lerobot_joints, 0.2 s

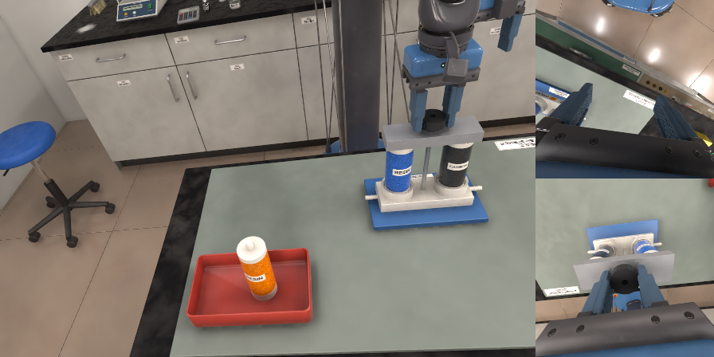R joints 0 46 54 -1 -100 -168, 687 -218 203, 0 -1 -100, -21 -98 1, 39. L joints -27 26 89 0 -115 27, 518 -12 196, 0 0 -100, 0 100 0, 94. Torso joints 816. Camera 1149 -540 594, -74 7 -67, 24 96 -17
{"right_j1.pos": 0.0, "right_j2.pos": 46.1, "right_j3.pos": 54.4, "right_j4.pos": -0.6, "right_j5.pos": -100.3, "right_j6.pos": -167.7, "right_grip.pos": 42, "left_j1.pos": -27.5, "left_j2.pos": 25.7, "left_j3.pos": 89.3, "left_j4.pos": 0.0, "left_j5.pos": -115.0, "left_j6.pos": 27.5, "left_grip.pos": 100, "t1.pos": 815.9}

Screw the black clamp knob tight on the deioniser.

{"right_j1.pos": 0.0, "right_j2.pos": 46.2, "right_j3.pos": 54.3, "right_j4.pos": -0.6, "right_j5.pos": -100.3, "right_j6.pos": -167.7, "right_grip.pos": 31, "left_j1.pos": -27.5, "left_j2.pos": 25.7, "left_j3.pos": 89.3, "left_j4.pos": 0.0, "left_j5.pos": -115.0, "left_j6.pos": 27.5, "left_grip.pos": 100, "t1.pos": 816.0}
